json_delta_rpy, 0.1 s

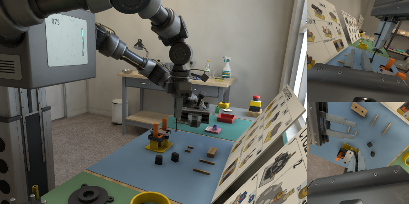R 519 66 147, 0 0 -100, 52 -86 0, 4. L 575 104 112, 9 -100 0, -100 -9 0, 21. Base. Camera 654 -676 361, -28 93 -23, 95 30 4

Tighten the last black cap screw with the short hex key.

{"right": {"position": {"x": -7.8, "y": 5.3, "z": -1.3}, "rotation": {"roll": 0.0, "pitch": -0.4, "yaw": 2.7}, "grip": 0.00}}
